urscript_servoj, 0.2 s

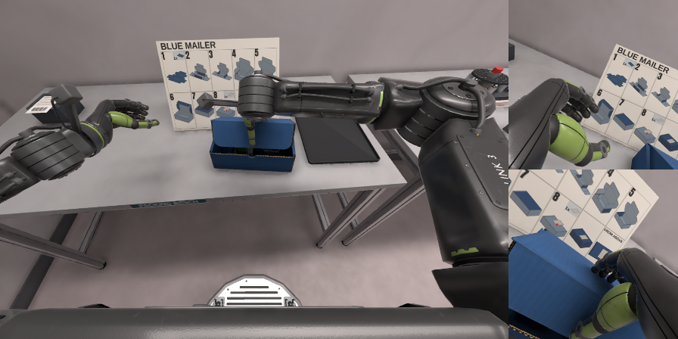R joints 95 17 -91 102 48 -88 89, 530 4 956, 16 -1 -99, 98 -5 16, 85, tips 14 -4 125, 21 95 126, 4 96 125, -12 94 122, -27 94 107. L joints 30 81 -31 132 24 -47 128, 504 278 1016, 63 -60 -50, -74 -65 -15, 42, tips 15 -18 124, 21 -75 126, 4 -76 125, -13 -76 121, -27 -78 109. Torso joints 350. Base. Head 0 52. Camera 96 2 1312, 61 0 -79, 0 -100 0
servoj([1.6533, 0.3048, -1.5893, 1.7878, 0.8372, -1.5362, 1.5546]) # right
rq_move(30) # right
set_thumb([0.014, -0.004, 0.125]) # right
set_index([0.021, 0.095, 0.126]) # right
set_middle([0.004, 0.096, 0.125]) # right
set_ring([-0.012, 0.094, 0.122]) # right
set_little([-0.027, 0.094, 0.107]) # right
servoj([0.5237, 1.4068, -0.5379, 2.3077, 0.4215, -0.8249, 2.2382]) # left
rq_move(143) # left
set_thumb([0.015, -0.018, 0.124]) # left
set_index([0.021, -0.075, 0.126]) # left
set_middle([0.004, -0.076, 0.125]) # left
set_ring([-0.013, -0.076, 0.121]) # left
set_little([-0.027, -0.078, 0.109]) # left
set_torso([0.350])
set_base([0.000, 0.000, 0.0000])
set_head([-0.0012, 0.9080])

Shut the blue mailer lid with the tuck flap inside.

servoj([1.6517, 0.3043, -1.5915, 1.7857, 0.8327, -1.5343, 1.5568]) # right
rq_move(69) # right
set_thumb([0.016, 0.000, 0.126]) # right
set_index([0.021, 0.093, 0.126]) # right
set_ring([-0.012, 0.092, 0.122]) # right
set_little([-0.027, 0.094, 0.108]) # right
servoj([0.5241, 1.4059, -0.5382, 2.3067, 0.4220, -0.8248, 2.2372]) # left
set_index([0.021, -0.076, 0.125]) # left
set_base([0.000, 0.000, 0.0003])
